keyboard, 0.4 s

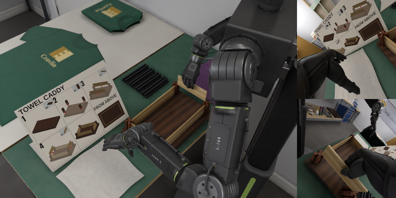R 204 959 954, 4 100 1, -54 3 -84, 3, tips 13 31 104, 18 47 105, 4 45 106, -11 42 102, -23 42 92. L -102 955 608, 0 100 0, 89 0 -46, 81, tips 13 11 103, 17 -88 105, 4 -90 105, -11 -90 102, -23 -88 86. Base. Camera 1106, 0 74 67, 100 0 0

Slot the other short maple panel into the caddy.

R> a1 f4 w4 x2
